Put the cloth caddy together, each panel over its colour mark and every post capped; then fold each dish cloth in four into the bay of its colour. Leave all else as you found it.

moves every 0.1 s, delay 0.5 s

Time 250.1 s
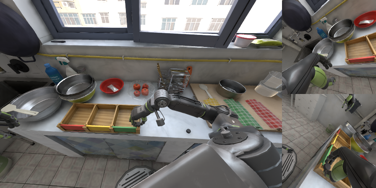C545 R495630310499600499400499495019t515529624i524562626m506563625r490542556l478541551e592600303 L368596286500600500545500411033t515478625i524429626m506429626r490460566l479461560e371553188 E475545

hold
hold
R502500500
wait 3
R500500499
R500501499
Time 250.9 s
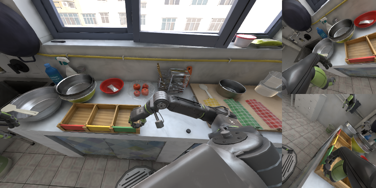C545 R494630310499600499400499495019t515529624i524562626m506563625r490542556l478541551e592600303 L368596286500600500545500411033t515478625i524429626m506429626r490460566l479461560e371553188 E475545

R500503499t502512497i498492497m500493497r500501500
R501504500
R501504500
R501503500
R500502499
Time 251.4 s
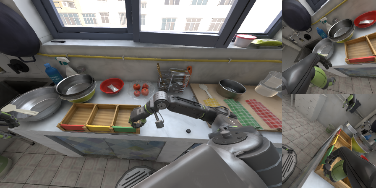C545 R494631310499600499400499495019t515529624i524562626m506563625r490542556l478541551e591600303 L368596286500600500545500411033t515478625i524429626m506429626r490460566l479461560e371553188 E475545

R500502499
R501502499
R501502499
R501502499
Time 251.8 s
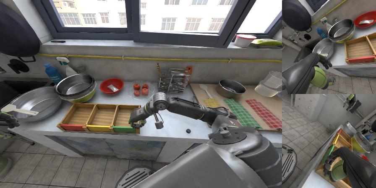C545 R494633310499600499400499495019t516528624i523561625m507563625r490543556l478541551e592601302 L368596286500600500545500411033t515478625i524429626m506429626r490460566l479461560e371553188 E475545

R501502500
R501501500
hold
hold
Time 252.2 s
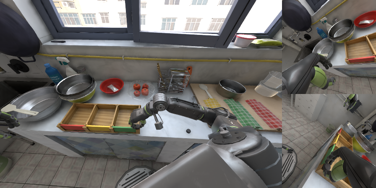C545 R494634310499600499400499495019t516528624i523561625m507563625r490543556l478541551e592601302 L368596286500600500545500411033t515478625i524429626m506429626r490460566l479461560e371553188 E475545

R501500499t502523493i499489496m499491496r500500501l500500501
R501501499t503533486i498484493m499486493
R501502499t503534486i497483493m499485493
R500502500r500500499l501500500
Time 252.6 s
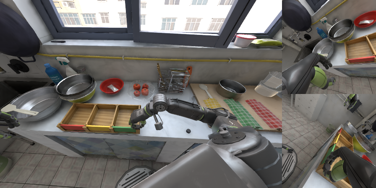C545 R494635310499600499400499495019t516528624i523561625m507562624r490543556l478541551e592601302 L368596286500600500545500411033t515478625i524429626m506429626r490460566l479461560e371553188 E475545

R500503500
hold
R501504500
R501505501
R501505500
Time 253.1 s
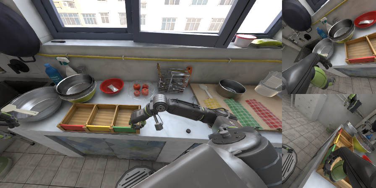C545 R494635310499600499400499495017t516529624i524560625m506562624r490543557l478541552e592601302 L368595286500600500545500411033t515478625i524429626m506429626r490460566l479461560e371553188 E475545

R501506500
hold
R500506501
hold
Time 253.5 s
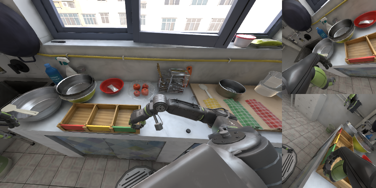C545 R494635310499600500400499495017t516529624i523560625m506562624r490543556l478542551e592601302 L368595286500600500545500411033t515478625i524429626m506429626r490460566l479461560e371553188 E475545

hold
R501505501500500500500t501531488i498486495m500488495l500500499
R501503501t500523492i499490497m500491497
R500502501t499517495i499493498m500494499
R500501501t498513496i499494498m500496499
Rt498510497i499496499m500497499
Rt497508498i500497499m500498499
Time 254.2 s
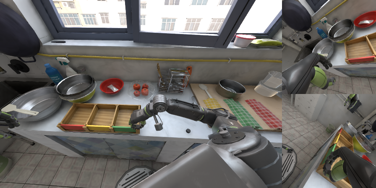C545 R494636310499600500400499495017t516529624i523560625m506561624r490543556l478542551e592601302 L368595286500600500545500411033t515478625i524429626m506429626r490460566l479461560e371553188 E475545

Rt497507499m501499500l500500501
Rt497506499i500498500r500500501
R501500500t498506499r500499502l501499502
R501499500t498505499i499499500m500499500r500499503l501499502
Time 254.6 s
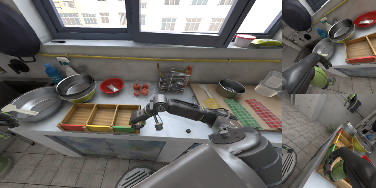C545 R494635310499600500400499495019t516528624i524560625m506562624r490543556l478542550e592601302 L368595286500600500545500411033t515478625i524429626m506429626r490460566l479461560e371553188 E475545

R501498500m500499500r500499503l501499503
R500497500
R500497500r500499502
R500496500l500500501
R501496500t499504499
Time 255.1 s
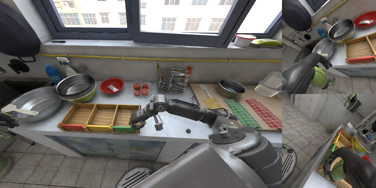C545 R494635310499600500400499495020t515527625i524561626m507563625r490542558l478541552e592601302 L368595286500600500545500411033t515478625i524429626m506429626r490460566l479461560e371553188 E475545

R501496500r500500501l500500501
hold
hold
R501499499t500505499
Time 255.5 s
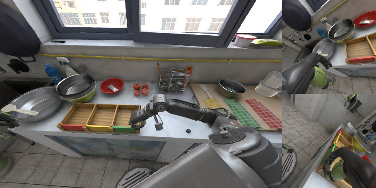C545 R494635310499600499400499495021t515527625i524561626m507563625r490541560l479540554e592601302 L368595286500600500545500411033t515478625i524429626m506429626r490460566l479461560e371553188 E475545

Rl501500501
Rt500505499i500498499m500499499r500500501
R500498500t501507498i500496499m500497499r499500500l501500500
R500497500t500505499i500498499m500498499r500500499
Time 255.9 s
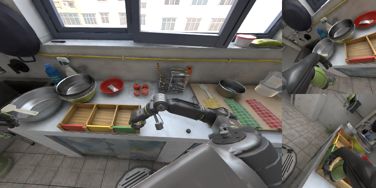C545 R494634310499600500400499495018t515529624i523560625m507562625r490541562l478540556e592601302 L368595286500600500545500411033t515478625i524429626m506429626r490460566l479461560e371553188 E475545

R501495500500501500500t500501500i500501500m500500501r500500499
R502493500500502500500t500495501i500504501m500503501
R504492504500505500500t500488501i500513501m500510501r500500502l500500501
R506491507500508500500t500493500i500509500m500507500l500500502
R508492511500512500500t500493500i500510500m500509500r500500502l500499502
R509493515500516500500r500500502l500499502
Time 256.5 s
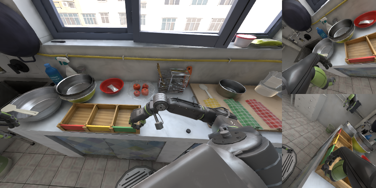C545 R494633310499600500400499495011t515533623i523558624m507560624r490541561l479540556e592601302 L368596286500600500545500411033t515478625i524429626m506429626r490460566l479461560e371553188 E475545

R510494516500518500500r500500502
R511494517500518499500l500500501
R510494517500518499500r500499501l500500501
R510494517500518500500
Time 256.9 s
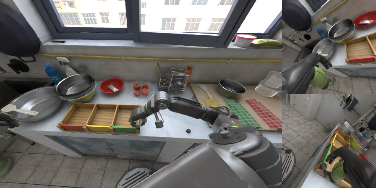C545 R496629312499600500400499505030t515524624i524569625m507569625r490541563l479540557e594599302 L368596286500600500545500411033t515478625i524429626m506429626r490460566l479461560e371553188 E475545

R510494516500518500500
R511494516500519500500
R511494516500519500500
R510494517501518499500
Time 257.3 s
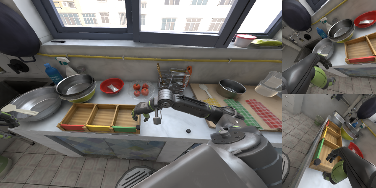C545 R500627321500600500406500534037t515521624i524573625m507573625r490541565l478539559e596597301 L368595286500600500545500411033t515478625i524429626m506429626r490460566l479461560e371553188 E475545

R509495517501518499500
R509495516500518500500
R509498516500518500500
R509500516500518500500
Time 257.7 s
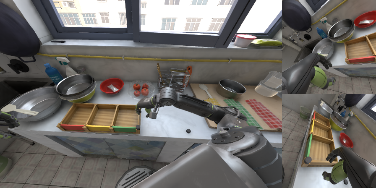C545 R504625328499600499419500559038t515521624i524573625m507573625r490540566l478539559e597596300 L368596286500600500545500411033t515478625i524429626m506429626r490460566l479461560e371553188 E475545

R508503515500518500500
R507505515501518499500
R506506515501519499500
R506506516500519500500
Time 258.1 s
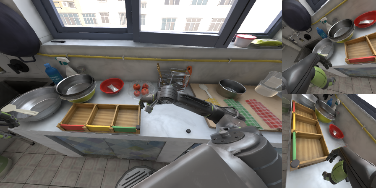C545 R508623334499600500435500576038t515521624i524573625m507573625r490540566l478539559e595598301 L368596286500600500545500411033t515478625i524429626m506429626r490460566l479461560e371553188 E475545

R507505515500518500500
R507505515501518500500
R507505515501518500500
R507506515500518500500
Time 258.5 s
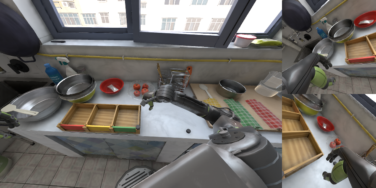C545 R511625342500600500462500592038t515521624i524573625m507573625r490540566l478539559e591602302 L368595286500600500545500411033t515478625i524429626m506429626r490460566l479461560e371553188 E475545

R506506515500518499500
R506505515501518499500
R506505516501518500500
R506507516500519500500
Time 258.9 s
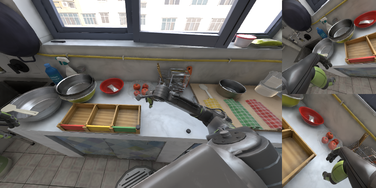C545 R513628349500600500485500599038t515521624i524573625m507573625r490540566l478539559e586605303 L368596286500600500545500411033t515478625i524429626m506429626r490460566l479461560e371553188 E475545

R506507516500519500500
R506506515501518500500
R507506514501518500500
R508506514501518500500
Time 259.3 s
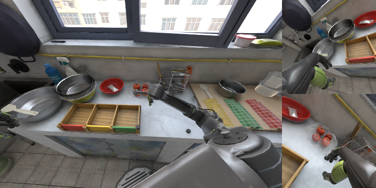C545 R515630355500600500512500599038t515521624i524573625m507573625r490540566l478539559e579609304 L368596286500600500545500411033t515478625i524429626m506429626r490460566l479461560e371553188 E475545

R507506515500518500500e484499507
R507505514500518499500
R506507513501515500500
R505510512501512500500 L501499499
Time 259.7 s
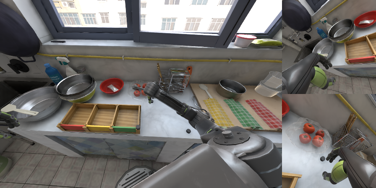C545 R518634363500600501542500591038t515521624i524573625m507573625r490540566l478539559e572611306 L368596286500600500545500411033t515478625i524429626m506429626r490460566l479461560e371553188 E475545

R503513510500508500500
R502515508500504500500
R502516506
R502515505
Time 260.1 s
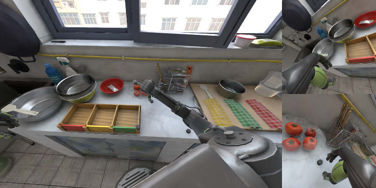C545 R521637369501600500562499578038t515521624i524573625m507573625r490540566l478539559e565611308 L368596286500600500545500411033t515478625i524429626m506429626r490460566l479461560e371553187 E475545

R501510503
R501506502
hold
hold
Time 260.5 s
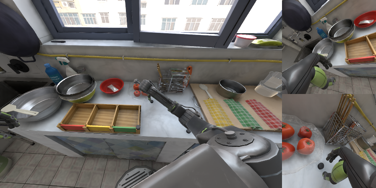C545 R521643373501600500570499572038t515521624i524573625m507573625r490540566l478539559e562612308 L368596285500600500545500411033t515478625i524429626m506429626r490460566l479461560e371553187 E475545

hold
hold
hold
R501501500
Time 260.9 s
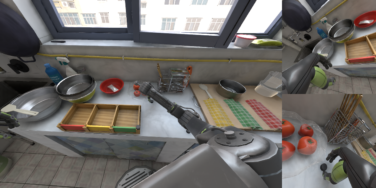C545 R522647375501600501570499572038t515521624i524573625m507573625r490540566l478539559e562613307 L368596285500600500545500411033t515478625i524429626m506429626r490460566l479461560e371553187 E475545

R501503500
R500506500
R500507500
R500507500
R501506500t500501500m500499500
R501504500t500500501
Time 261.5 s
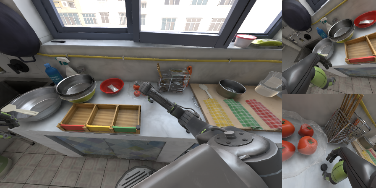C545 R522648375501600501570499572038t515521624i524573625m507573625r490540566l478539559e562613307 L368596285500600500545500411033t515478625i524429626m506429626r490460566l479461560e371553187 E475545

R501502500
R501502500
hold
R502500500t500500499
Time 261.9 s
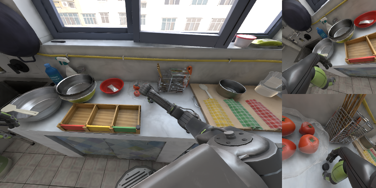C545 R521651375501600501570499572038t515521624i524573625m507573625r490540566l478539559e561614306 L368596285500600500545500411033t515478625i524429626m506429626r490460566l479461560e371553187 E475545

hold
hold
hold
hold
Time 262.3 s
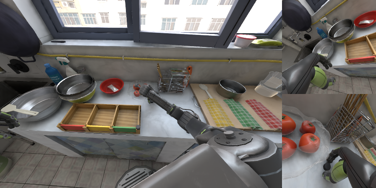C545 R521653375501600501570499572037t515521625i524573625m507572625r490540566l478539559e561614306 L368596285500600500545500411033t515478625i524429626m506429626r490460566l479461560e371553187 E475545

hold
Rt500504500i500495500m500495500
hold
Rt500504500i500495500m500495500
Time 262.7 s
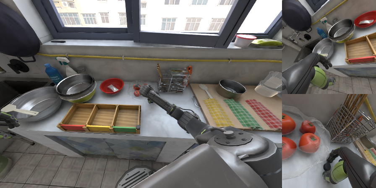C545 R521653375501600501570499572037t515521624i524573625m507572625r490540566l478539559e561614306 L368596285500600500545500411033t515478625i524429626m506429626r490460566l479461560e371553187 E475545

Rt500503500i500495500m500495500
Rt500503500i500495500m500495500
Rt500503500i500495500m500495500
Rt500504500i500495500m500495500
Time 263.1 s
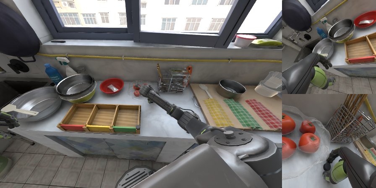C545 R521653375501600501570499572031t515524624i524569625m507569625r490540566l478539559e561614306 L368596285500600500545500411033t515478625i524429626m506429626r490460566l479461560e371553187 E475545

Rt500499500i500495500m499500500
Rt500501500i500499500m500498499
Rt501507498i500498499m500496498
Rt501513497i499497498m500494498r500500497l501500497
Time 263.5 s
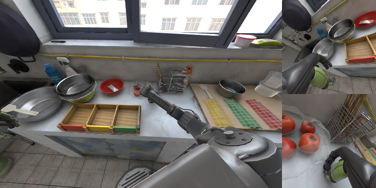C545 R521653375501600501570499572023t515526624i524563625m507564626r490540566l478539559e561614306 L368596285500600500545500411033t515478625i524429626m506429626r490460566l479461560e371553187 E475545

Ri499496498
Rr500500497
Rt500510498r500500497l501501497
hold
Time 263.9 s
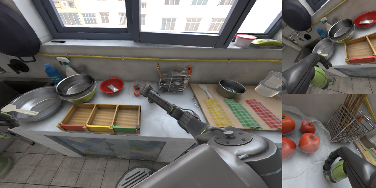C545 R521653375501600501570499572021t515526624i524561626m507562625r490540566l478539559e561614306 L368596285500600500545500411033t515478625i524429626m506429626r490460566l479461560e371553187 E475545

Rr500500497
Rr500501497l500500498
hold
R501499499r500501498l500500498
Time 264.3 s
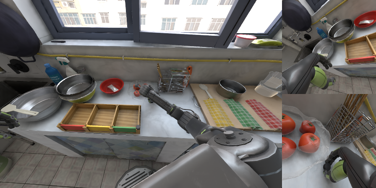C545 R521653375501600501570499572020t515527624i524561625m506562626r490540562l479539556e561614306 L368596285500600500545500411033t515478625i524429626m506429626r490460566l479461560e371553187 E475545

R501497499
R501495499
R501493500r499501499l500501499
R501491500
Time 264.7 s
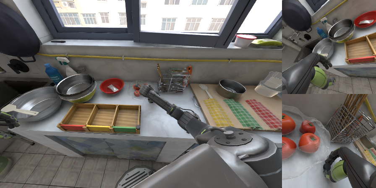C545 R521653375501600501570499572020t515527624i524561625m506562626r490541558l479540553e561614306 L368596285500600500545500411033t515478625i524429626m506429626r490460566l479461560e371553187 E475545

R501489499500499500500
R501486497500496500500r500501499l500501499
R501483494500492500500
R501480492500487500500e518493501
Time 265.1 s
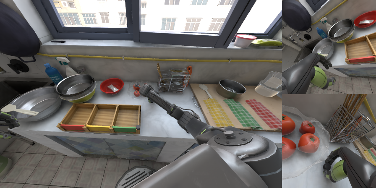C545 R521651375501600501570499572020t515528624i524561625m506562626r490541557l479540552e561614306 L368596285500600500545500411033t515478625i524429626m506429626r490460566l479461560e371553187 E475545

R502477490499484501500
R501476489499483501500
R500476489499482500500t501511497m499493497r500501500
R498477489500481500500
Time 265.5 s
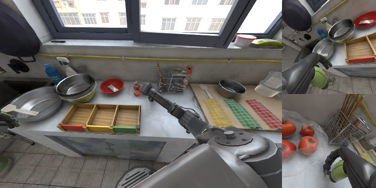C545 R521646374501600501565499576020t515528624i524561625m506562626r490542556l478542551e564613307 L368596285500600500545500411033t515478625i524429626m506429626r490460566l479461560e371553187 E475545

R496480489500481501500
R492486488499482501500
R489490487499482500500i499495499
R486493486500482500500t500511497
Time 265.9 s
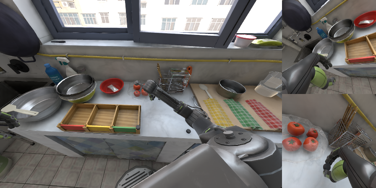C545 R521635369501600500541500591019t515528624i524561625m506562625r490543556l478542551e572609307 L368596285500600500545500411033t515478625i524429626m506429626r490460566l479461560e371553187 E475545

R484494486500481501500
R483495486500481500500
R483495486500482500500t500512497i499494498
R483495486500482501500e504495502
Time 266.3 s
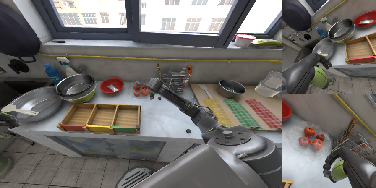C545 R518629365500600500517500598019t516528624i524562625m506562625r490543556l478542551e578607307 L368596285500600500545500411033t515478625i524429626m506429626r490460566l479461560e371553187 E475545

R484495487500481501500
R484495487500481500500t500513496m500493497
R484495487500482500500
R484495486500482501500
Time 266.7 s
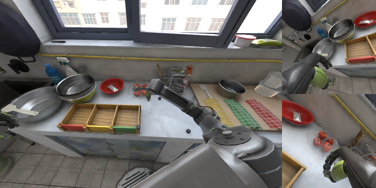C545 R509627358500600500486500599019t515528624i523561625m506562625r490543556l478542551e579606306 L368596285500600500545500411033t515478625i524429626m506429626r490460566l479461560e371553187 E475545

R484496486500482501500
R483496487500482500500
R482496487500481500500
R482496485499481500500
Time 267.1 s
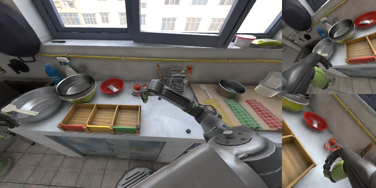C545 R503626353500600500463500593019t515528624i523561625m506562625r490543556l478542551e580604308 L368596285500600500545500411033t515478625i524429626m506429626r490460566l479461560e371553187 E475545

R480496482499482501500
R477498479500482501500
R473500476500482501500
R471502473500482501500
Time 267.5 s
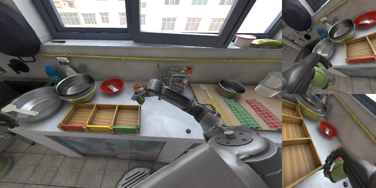C545 R495624348501600500439500579019t515528624i523561625m506562625r490543556l478542551e579603309 L368596285500600500545500411033t515478625i524429626m506429626r490460566l479461560e371553187 E475545

R469503472500483501500
R468503471500483501500
R468504470500483500500
R468503471500483500500
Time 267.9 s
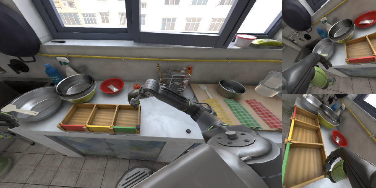C545 R483624337500600500418500557019t515528624i523561625m506562625r490543556l478542551e574604311 L368596285500600500545500411033t515478625i524429626m506429626r490460566l479461560e371553187 E475545

R469502472500483501500
R473502475500486501500
R478504479500489501500
R484506484500493501500
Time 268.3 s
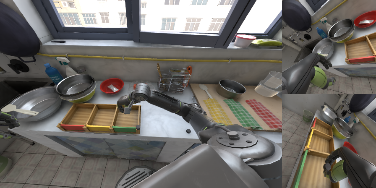C545 R469626325500600500406500534019t515528624i523561625m506562625r490543556l478542551e564607312 L368596285500600500545500411033t515478625i524429626m506429626r490460566l479461560e371553187 E475545

R489507487
R493507491500499500500t499513497i499494498m500492497
R495506494
R497504496500500501500
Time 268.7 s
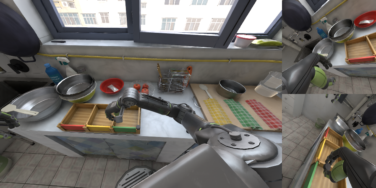C545 R459627316500600500401500516019t515528624i523561625m506562625r490543556l478542551e553609313 L368596285500600500546500411033t515478625i524429626m506429626r490460566l479461560e372553188 E475545

R500502497
R501501498
hold
R501499500
